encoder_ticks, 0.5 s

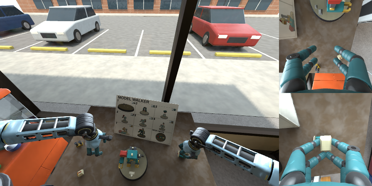R joints 47 50 -83 98 -122 68 -32, 406 -222 901, 0 0 -100, -10 -100 0, 20, tips 19 -17 130, 19 19 131, -19 6 126, -19 -5 126. L joints 64 79 -96 133 -116 71 -115, 314 271 1010, 0 0 -100, -99 -10 0, 44, tips 19 30 131, 19 -30 131, -19 -30 131, -19 30 131. Torso joints 891. Base. Head 11 42. Camera 136 16 1598, 73 14 -67, 19 -98 0
2581,2619,1104,3168,655,2827,1688,20,19,-17,130,19,19,131,-19,6,126,-19,-5,126,2776,2943,958,3559,725,2858,736,44,19,30,131,19,-30,131,-19,-30,131,-19,30,131,891,0,0,2048,2170,2524

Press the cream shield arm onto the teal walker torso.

2597,2627,1105,3202,662,2853,1673,5,19,2,123,19,-9,117,-19,-8,118,-19,9,118,2776,2944,958,3559,724,2857,736,43,19,30,131,19,-30,131,-19,-30,131,-19,30,131,891,0,0,2048,2168,2524
